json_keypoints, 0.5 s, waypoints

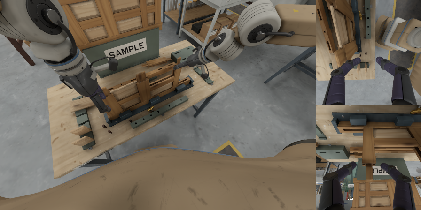R 518 -190 239, 58 27 -77, -37 93 5, 59, tips 0 -38 146, 0 38 146. L 301 139 312, 1 0 -100, -93 -38 0, 37, tips 0 27 146, 0 -27 147. Base. Camera 106 -10 611, 47 -6 -88, -13 -99 0
{"right": {"points": [447.9, -222.3, 330.9, 532.2, -226.6, 236.9, 502.9, -152.9, 240.8], "thumb": [0.0, -37.9, 145.9], "index": [0.0, 38.1, 146.3]}, "left": {"points": [300.7, 139.8, 431.6, 274.9, 128.7, 311.5, 327.8, 150.2, 311.7], "thumb": [0.0, 27.2, 145.7], "index": [0.0, -26.5, 146.8]}, "base": [0.0, 0.0, 0.000]}

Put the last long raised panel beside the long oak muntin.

{"right": {"points": [434.2, -222.8, 338.5, 508.5, -229.9, 237.0, 480.1, -159.0, 240.1], "thumb": [0.0, -36.9, 145.9], "index": [0.0, 36.1, 146.3]}, "left": {"points": [314.9, 146.1, 430.7, 279.6, 124.6, 310.7, 351.4, 165.5, 310.7], "thumb": [0.0, 45.2, 145.7], "index": [0.0, -44.5, 146.8]}, "base": [-0.1, 0.3, 0.000]}
